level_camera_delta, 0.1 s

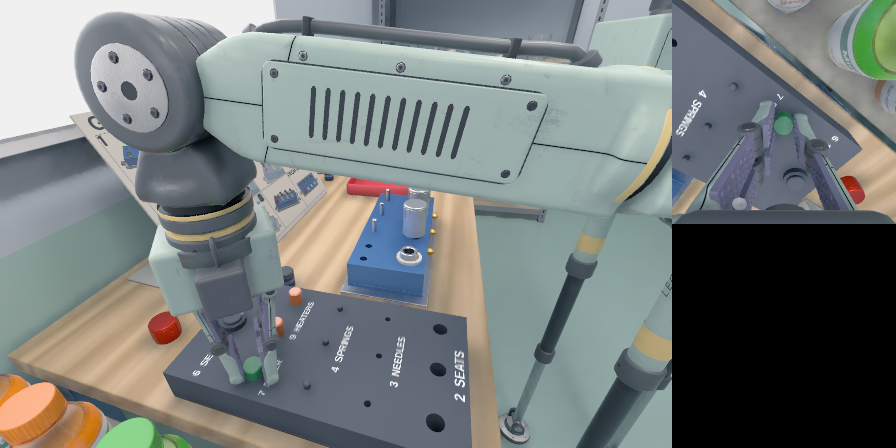R -98 258 205, 0 100 0, -94 0 -34, 18. Base. Camera 277, -3 48 88, 100 6 0

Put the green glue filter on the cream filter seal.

R500474499500500500491 B500500500
